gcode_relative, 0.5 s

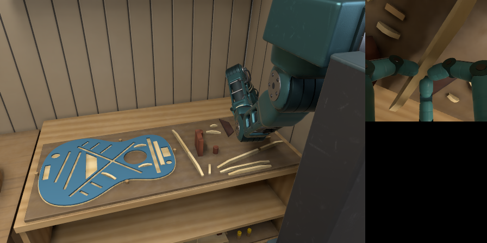R 569 -173 53, 4 2 -100, -9 100 1, 11, tips 0 -20 137, 10 6 134, -9 5 135. Base. Camera -330 361 665, 82 -24 -52, -28 -96 0

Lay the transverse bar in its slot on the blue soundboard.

G91 G1 X34.5 Y101.3 Z51.0 A24.5 B-19.2 C-27.7 S0.0
M100 (index) 1.0 -1.0 0.0
M100 (middle) 0.0 -1.0 0.0
